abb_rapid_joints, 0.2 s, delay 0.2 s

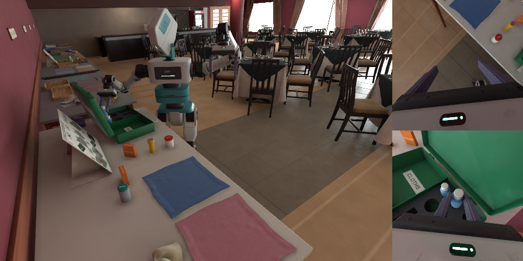R joints -39 43 59 140 65 -77 8, 361 -455 917, 70 -2 -71, -3 -100 0, 39. L joints 129 57 -87 78 -83 112 -157, 487 400 1189, 31 0 -95, 0 -100 0, 128. Torso joints 302. Base. Camera 1729 348 1500, -87 -8 -48, -8 100 -3
T_ROB_R: MoveAbsJ [-39.4,42.5,59.4,139.7,65.3,-77.2,7.5], vmax, fine, tool0;
T_ROB_R: g_MoveTo 38.7;
T_ROB_L: MoveAbsJ [129.0,57.0,-87.3,78.3,-82.5,112.4,-156.8], vmax, fine, tool0;
T_ROB_L: g_MoveTo 128.0;
Set_torso [302.2];
Set_base [0.0,0.0,0.0];

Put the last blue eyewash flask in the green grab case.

T_ROB_R: MoveAbsJ [-39.6,41.9,57.9,139.5,64.2,-75.6,7.0], vmax, fine, tool0;
T_ROB_R: g_MoveTo 33.9;
